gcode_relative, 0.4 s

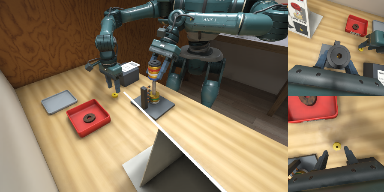R 542 -292 56, 0 0 -100, -30 -95 0, 51. L 512 -98 159, 54 -20 -82, -35 -94 1, 48. Base. Camera 981 94 443, -70 -36 -62, -44 90 -3

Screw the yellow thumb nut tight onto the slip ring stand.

T1 G91 G1 X-2.3 Y-3.9 Z-31.5 A0.0 B0.0 C-2.1 S48.0
T2 G91 G1 X-0.9 Y-1.0 Z-20.1 A0.0 B0.0 C0.0 S37.8
